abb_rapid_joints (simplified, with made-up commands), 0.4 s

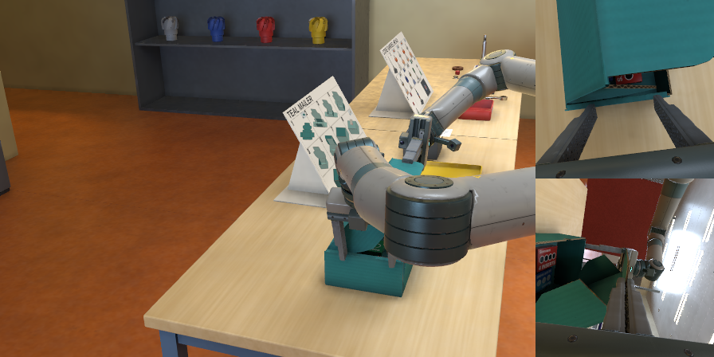R joints 85 61 -106 124 17 28 -38, 476 -65 992, 2 100 0, -7 0 100, 2. L joints 100 52 -103 120 101 -65 -26, 516 173 872, -1 -34 -94, -100 1 0, 90. Torso joints 603. Base. Camera 282 1271 1511, 35 -86 -38, -93 -35 -5
T_ROB_R: MoveAbsJ [84.8,61.5,-105.5,124.0,16.8,28.3,-37.8], v10, fine, tool0;
T_ROB_R: g_MoveTo 1.9;
T_ROB_L: MoveAbsJ [99.8,51.9,-102.9,120.3,100.9,-64.5,-25.5], v10, fine, tool0;
T_ROB_L: g_MoveTo 89.9;
Set_torso [602.6];
Set_base [0.0,0.0,0.0];

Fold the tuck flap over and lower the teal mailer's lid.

T_ROB_R: MoveAbsJ [84.1,61.2,-105.2,123.6,15.3,28.5,-40.0], v10, fine, tool0;
T_ROB_R: g_MoveTo 0.0;
T_ROB_L: MoveAbsJ [99.5,51.6,-103.0,120.2,100.8,-64.2,-25.5], v10, fine, tool0;
